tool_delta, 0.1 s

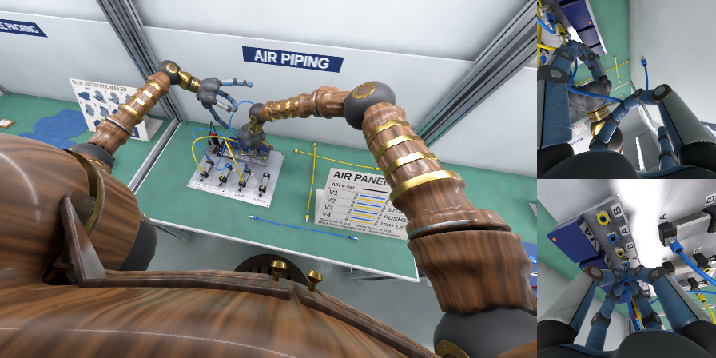R -111 771 634, -26 95 15, -96 -23 -18, 8, tips 0 -15 178, 15 0 179, 1 13 178, -14 -1 178. L -145 565 715, 80 60 8, -22 16 96, 0, tips 0 8 163, 115 1 177, -1 -9 164, -116 0 177. Base. Camera 871, 0 86 50, 100 0 0

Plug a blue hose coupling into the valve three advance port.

R500500502500501500492t500515491i474500484m500475484r524500484 L500500500500500500500t500482484i500500500m501527474r500500500 B500500500
